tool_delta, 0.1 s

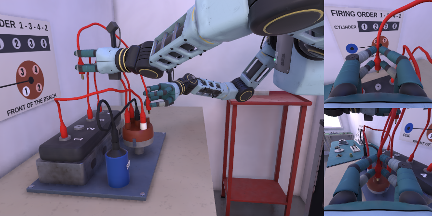R -46 176 728, -65 8 -75, -76 -4 65, 4, tips 18 -8 132, 19 11 132, -19 14 131, -19 -13 130. L -219 38 627, -89 1 46, 46 1 89, 3, tips 19 9 132, 19 -10 133, -19 -14 131, -19 12 131. Base. Camera 366, -1 28 96, 100 2 0

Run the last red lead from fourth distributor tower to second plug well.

R500499515495507503496t500515493i500479490m500484493r500516493 L498496514512501499497t500485494i500521490m500518493r500485494 B500500500
